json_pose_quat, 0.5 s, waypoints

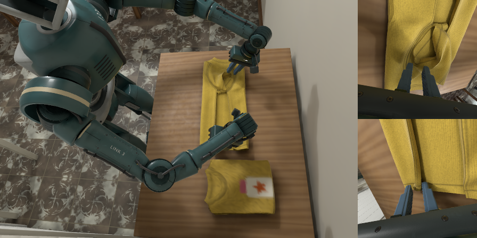R 433 -175 27, -51 0 -86, 86 -1 -51, 20. L 511 153 39, -44 0 -90, -90 2 44, 20. Base. Camera 476 -500 921, -18 43 -89, 98 8 -16
{"right": {"position": [0.433, -0.175, 0.027], "rotation": [0.185, -0.687, -0.678, 0.186], "gripper": 0.020}, "left": {"position": [0.511, 0.153, 0.039], "rotation": [0.159, 0.682, -0.696, -0.159], "gripper": 0.020}, "base": [0.000, 0.000, 0.000]}

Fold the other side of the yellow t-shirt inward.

{"right": {"position": [0.441, -0.175, 0.026], "rotation": [0.145, -0.696, -0.688, 0.144], "gripper": 0.021}, "left": {"position": [0.520, 0.151, 0.037], "rotation": [0.119, 0.690, -0.704, -0.121]}}
